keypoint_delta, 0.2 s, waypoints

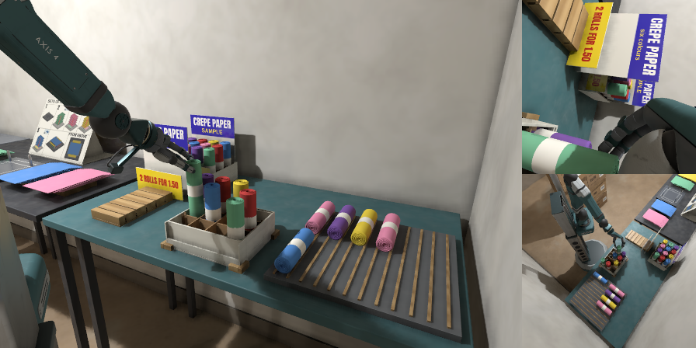R -182 251 801, 74 65 20, -24 -2 97, 32, tips 14 23 124, 21 69 125, 5 71 125. Base. Camera 432, 0 32 95, 100 0 0

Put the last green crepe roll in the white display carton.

R500506500496500514504500485t503518496i499490498m500493498 B500500500
